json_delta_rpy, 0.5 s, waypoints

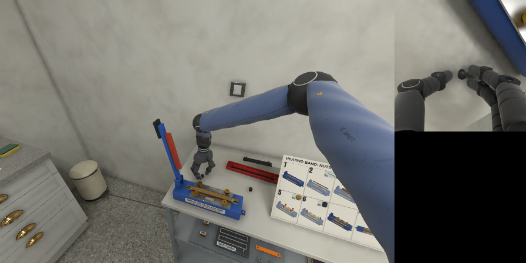R 831 91 30, 0 0 -100, -56 83 -1, 28, tips 0 -26 176, 15 24 178, -15 24 178. Camera 147 12 762, 83 14 -54, 16 -99 0

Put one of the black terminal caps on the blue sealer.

{"arm": {"position": {"x": 0.1, "y": 0.1, "z": -5.9}, "rotation": {"roll": 0.1, "pitch": -0.1, "yaw": 0.0}, "grip": 0.19, "thumb": {"thumb_x": 0.0, "thumb_y": -0.3, "thumb_z": 0.9}, "index": {"index_x": 0.0, "index_y": 0.8, "index_z": 0.0}, "middle": {"middle_x": 0.0, "middle_y": 0.2, "middle_z": 0.9}}}
